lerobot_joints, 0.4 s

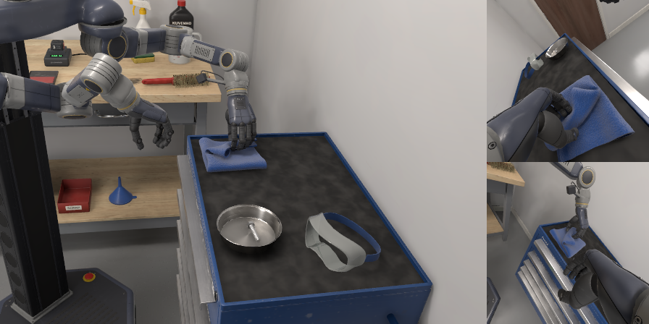R joints -80 68 60 109 -34 -115 -67, 366 82 128, 0 0 -100, 34 94 0, 29, tips 15 25 125, 21 68 125, 4 69 125, -12 69 121, -27 70 109. L joints 87 79 -88 97 100 -63 -36, 443 354 39, -1 0 -100, -76 65 0, 32, tips 16 -23 124, 21 -71 126, 4 -70 125, -12 -70 122, -27 -72 109. Torso joints 626. Camera 1102 -682 740, -43 73 -53, 83 55 8
{"right_j1.pos": -80.0, "right_j2.pos": 68.1, "right_j3.pos": 60.3, "right_j4.pos": 108.5, "right_j5.pos": -33.7, "right_j6.pos": -115.2, "right_j7.pos": -66.8, "right_grip.pos": 30, "right_thumb_x.pos": 14.7, "right_thumb_y.pos": 24.9, "right_thumb_z.pos": 124.7, "right_index_x.pos": 21.1, "right_index_y.pos": 68.2, "right_index_z.pos": 125.1, "right_middle_x.pos": 3.7, "right_middle_y.pos": 68.8, "right_middle_z.pos": 125.3, "right_ring_x.pos": -12.4, "right_ring_y.pos": 68.6, "right_ring_z.pos": 121.4, "right_little_x.pos": -27.5, "right_little_y.pos": 70.5, "right_little_z.pos": 109.0, "left_j1.pos": 87.1, "left_j2.pos": 78.5, "left_j3.pos": -87.7, "left_j4.pos": 96.8, "left_j5.pos": 99.9, "left_j6.pos": -62.9, "left_j7.pos": -36.3, "left_grip.pos": 34, "left_thumb_x.pos": 15.5, "left_thumb_y.pos": -22.8, "left_thumb_z.pos": 124.5, "left_index_x.pos": 21.3, "left_index_y.pos": -70.7, "left_index_z.pos": 125.9, "left_middle_x.pos": 3.9, "left_middle_y.pos": -69.7, "left_middle_z.pos": 125.3, "left_ring_x.pos": -12.4, "left_ring_y.pos": -69.7, "left_ring_z.pos": 121.5, "left_little_x.pos": -27.4, "left_little_y.pos": -71.5, "left_little_z.pos": 109.0, "t1.pos": 625.6}

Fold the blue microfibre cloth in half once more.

{"right_j1.pos": -79.8, "right_j2.pos": 68.6, "right_j3.pos": 59.9, "right_j4.pos": 108.3, "right_j5.pos": -34.1, "right_j6.pos": -115.6, "right_j7.pos": -66.7, "right_grip.pos": 30, "right_thumb_x.pos": 15.0, "right_thumb_y.pos": 24.2, "right_thumb_z.pos": 124.3, "right_index_x.pos": 21.1, "right_index_y.pos": 68.8, "right_index_z.pos": 125.0, "right_middle_x.pos": 3.6, "right_middle_y.pos": 69.1, "right_middle_z.pos": 125.3, "right_ring_x.pos": -12.2, "right_ring_y.pos": 68.8, "right_ring_z.pos": 121.1, "right_little_x.pos": -27.6, "right_little_y.pos": 70.9, "right_little_z.pos": 109.1, "left_j1.pos": 86.8, "left_j2.pos": 85.4, "left_j3.pos": -80.9, "left_j4.pos": 97.1, "left_j5.pos": 106.2, "left_j6.pos": -68.4, "left_j7.pos": -33.3, "left_grip.pos": 32, "left_thumb_x.pos": 15.4, "left_thumb_y.pos": -24.2, "left_thumb_z.pos": 124.6, "left_index_x.pos": 21.1, "left_index_y.pos": -70.3, "left_index_z.pos": 126.1, "left_middle_x.pos": 4.1, "left_middle_y.pos": -69.8, "left_middle_z.pos": 125.8, "left_ring_x.pos": -12.6, "left_ring_y.pos": -69.4, "left_ring_z.pos": 121.1, "left_little_x.pos": -27.3, "left_little_y.pos": -71.6, "left_little_z.pos": 108.9, "t1.pos": 622.3}
